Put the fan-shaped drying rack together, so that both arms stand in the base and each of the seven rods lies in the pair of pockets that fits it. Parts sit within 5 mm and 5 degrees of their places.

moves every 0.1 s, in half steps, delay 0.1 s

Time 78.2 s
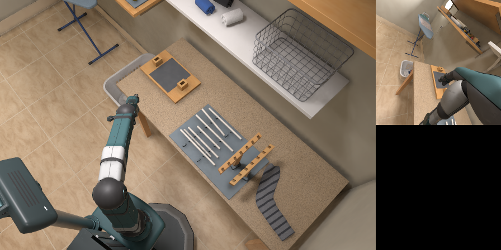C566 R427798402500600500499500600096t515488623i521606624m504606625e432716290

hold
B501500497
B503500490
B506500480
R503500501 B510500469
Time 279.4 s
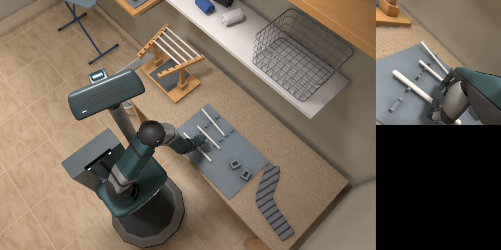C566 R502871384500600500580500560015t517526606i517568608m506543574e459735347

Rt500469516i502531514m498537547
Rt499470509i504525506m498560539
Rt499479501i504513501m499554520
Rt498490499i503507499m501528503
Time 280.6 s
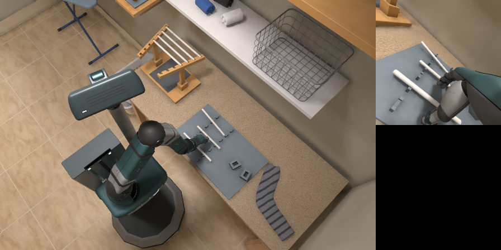C566 R502871384500600500580500561073t515503625i521591626m504591625e459735347

Rt500511500i500490500m500488500
Rt500510500i500489500m500488500
Rt500509500i500488500m500488500
Rt500509500i500488500m500495500
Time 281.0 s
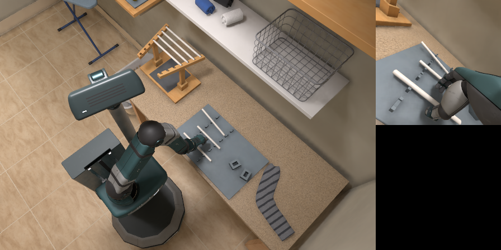C566 R502871384500600500580500561045t515516625i521578626m504575625e459735347

Rt500509500i500493500m500495500
Rt500504500i500496500m500496500
Rm500499500
Rt501505498i500495498m500498499
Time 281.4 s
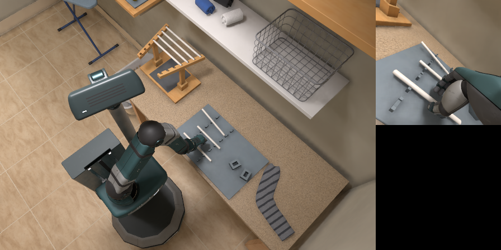C566 R502871384500600500580500561026t515526625i521567626m504568625e459735347

Rt500502500i500499500m500499500
hold
R500502500
R500504500
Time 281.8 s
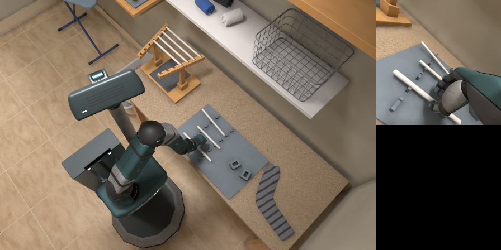C566 R502871384500600500580500561023t515528624i521565626m504566625e459735347

R500504500
R500504500
R500504500
R499504498
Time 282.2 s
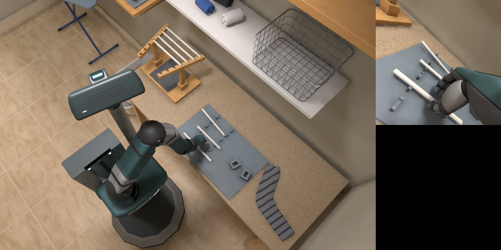C566 R502872384500600500580500561023t515528625i521566626m504566625e459735347

R499504498
R498506501
R499506503
R498506501
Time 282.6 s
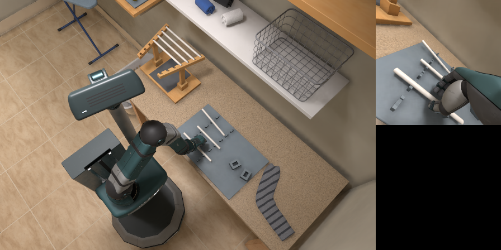C566 R502873384500600500580500561023t515528625i521566626m504566625e460736348

R497506499
R497506499
R499506498
R500504500
